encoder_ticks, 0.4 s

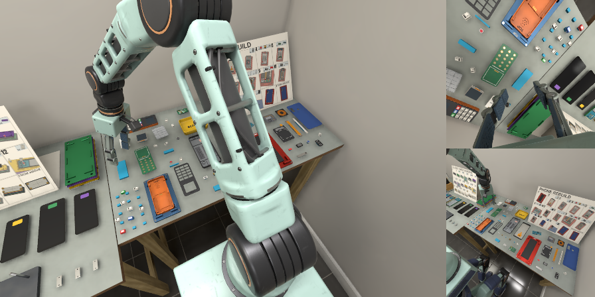R joints 1 39 26 96 -5 42 -31, 533 226 93, 2 24 -97, -80 58 13, 67. Torso joints 330. Base. Camera -13 101 660, 55 -28 -78, -45 -89 0
2065,2491,2348,3144,1991,2526,1697,67,330,0,0,2048

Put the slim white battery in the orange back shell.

2096,2606,2407,2982,1973,2614,1521,67,330,0,0,2048
